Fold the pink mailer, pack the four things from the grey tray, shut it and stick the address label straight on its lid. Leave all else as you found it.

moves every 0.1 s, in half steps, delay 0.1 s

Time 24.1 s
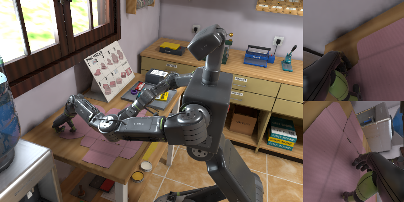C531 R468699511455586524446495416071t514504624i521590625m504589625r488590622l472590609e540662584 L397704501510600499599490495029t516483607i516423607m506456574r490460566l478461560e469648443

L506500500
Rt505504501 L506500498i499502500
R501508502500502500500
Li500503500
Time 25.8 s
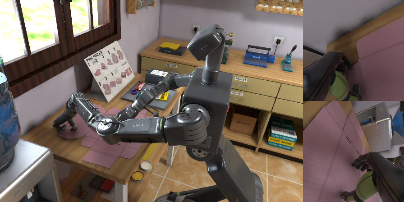C531 R468699511455586525446496416070t515504624i521589626m504589625r488590622l472590609e540662584 L399702501510599499599490496028t516483607i516425607m506456574r490460566l478461560e468648440

L501488497i499497501
Ri501500500 L501490497i499496501
Rt506503501 L501492497
Ri501500499 L502492499
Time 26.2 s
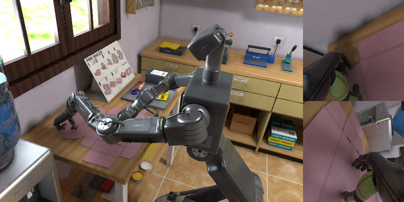C531 R468699511455586525446496416070t515504624i521589626m504589625r488590622l472590609e540662584 L399700501510599499599490495028t516483607i516425607m506456574r490460566l478461560e468648440

hold
hold
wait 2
Ri500500501
L500500500
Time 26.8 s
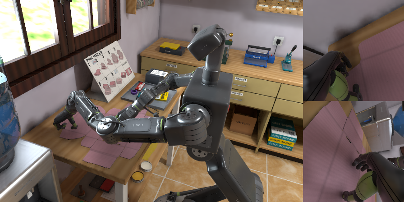C531 R468699511455586525445496416070t515504624i521589625m504589625r488590622l472590609e540662584 L399699501510599499599490495028t516483607i516424607m506456574r490460566l478461560e468648440

hold
hold
hold
R501494502 L499488496500506506500
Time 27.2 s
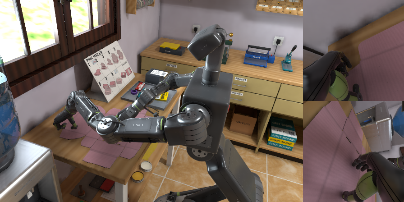C531 R468699511455586525446496416070t515504624i521589626m504589625r488590622l472590609e540662584 L399699501510599499599490495028t516483607i516424607m506456574r490460566l478461560e468647440

R501480508497498499500 L496478493502510512500
R498472518492498496500 L492474490503510514500
R497472528489498491500t497499500 L495474491502510512500
R493476542487498487500t495498500 L499482496501506508500
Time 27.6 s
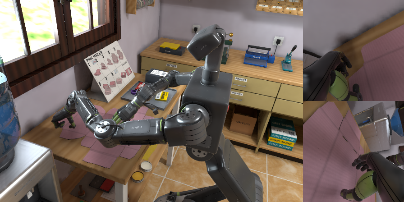C531 R468696514457588521446494416067t521507625i521590626m504589625r488590622l472590609e541660586 L397695500502600500599498489028t516483607i516424607m506456574r490460566l478461560e467648435

R491480554487498485500
R485484562484498484500t497498500
R482486567484498484500
R480488572484498484500
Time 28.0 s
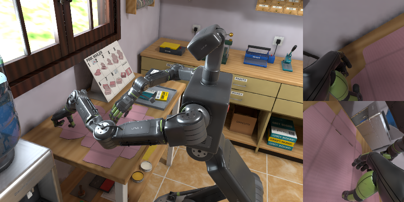C531 R465692526467594511447491416070t515505625i521589626m504589625r488590622l472590609e546651593 L397694500499600500599500487028t516483607i516424607m506456574r490460566l478461560e466648433

R480490572484498484500
R479492570484498484500
R479494568485498486500
R479498564487498487500
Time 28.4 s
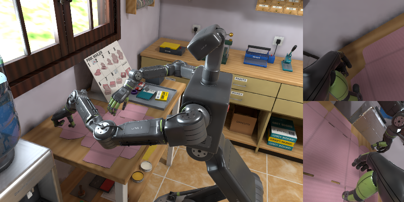C531 R461691542478598499447487416070t515504625i521589626m504589625r488590622l472590609e549647595 L397694500500600500599500487028t516483607i516424607m506456574r490460566l478461560e466648433

R480504560490498491500
R481514551494500494500
R486524539
R492524522
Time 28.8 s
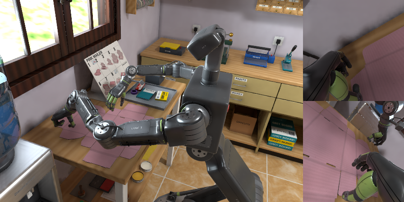C531 R457693554485598492447485417070t515504625i521589626m504589625r488590622l472590609e548648594 L397694500500600500599500487028t516483607i516424607m506456574r490460566l478461560e466648433

R498520507
R501516497
R501512497
R501506497
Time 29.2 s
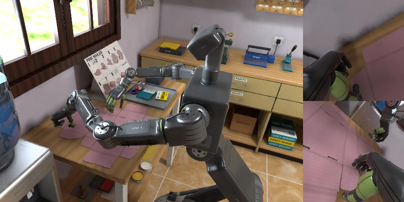C531 R456698556485599492447485417070t515504625i521589626m504589625r488590622l472590609e547650593 L397694500500600500599500487028t516483607i516424607m506456574r490460566l478461560e466648433

R501502496
R501500496
hold
hold
Lt504498501i500497502m500500501
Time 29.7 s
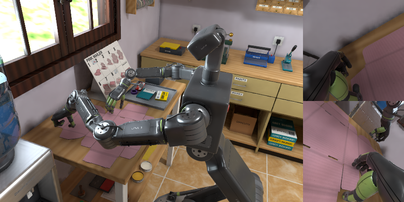C531 R456699556485599493447485417071t514504625i521589626m504589625r488590622l472590609e547651593 L397694500500600500599500487028t516483607i516424607m506456574r490460566l478461560e466648433

Rt501501499 Lt527484503i500481507m499501515r500501505l501500501
Lt546464496i502461506m498471545r499491534l500500516
Lt546446482i508445492m498418543r494449553l492478540
Rt501501500 Lt523439470i509458485m499399511r493405530l482436536
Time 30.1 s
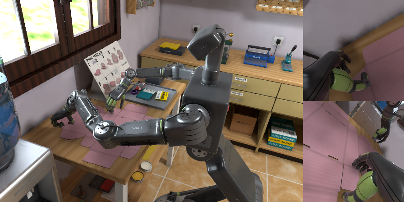C531 R456699556485599493447486417071t515504624i521589626m504589625r488590622l472590609e547651593 L397694500500600500599500487027t554459608i517392616m505443611r489458590l479462571e466648433

Rt501502500 Lt495447470i508479487m500427484r494413499l482424510
Lt485468480i504491492l489443484
Lt488487492i502498498m500494495r500487490l497477485
Rt501501501 Lt497498500i499516510m500509506r501501500l499493494
